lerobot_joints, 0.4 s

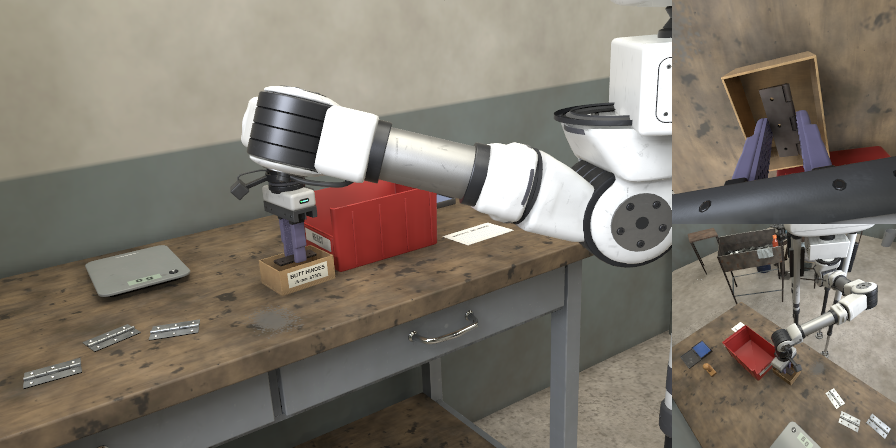R joints -17 109 99 90 71 81 -120, 728 -262 54, 0 0 -100, 76 -65 0, 26. Torso joints 629. Camera 342 683 413, 29 -91 -29, -96 -28 -9
{"j1.pos": -16.6, "j2.pos": 108.9, "j3.pos": 99.1, "j4.pos": 90.4, "j5.pos": 71.1, "j6.pos": 81.4, "j7.pos": -120.1, "grip.pos": 23, "t1.pos": 629.1}

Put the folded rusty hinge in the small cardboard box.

{"j1.pos": -16.5, "j2.pos": 107.1, "j3.pos": 100.9, "j4.pos": 91.0, "j5.pos": 72.9, "j6.pos": 79.4, "j7.pos": -120.6, "grip.pos": 21, "t1.pos": 629.2}
